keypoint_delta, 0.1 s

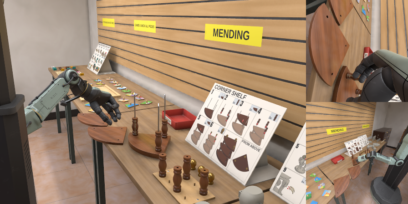R -180 452 1242, 60 76 -26, 32 7 94, 49, tips 19 22 148, 31 90 150, 8 90 150, -13 49 80. Base. Camera 576, 0 29 96, 100 0 0

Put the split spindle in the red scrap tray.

R513496499474516499492508502t500500500i500500500m500500500r500500500 B500500500
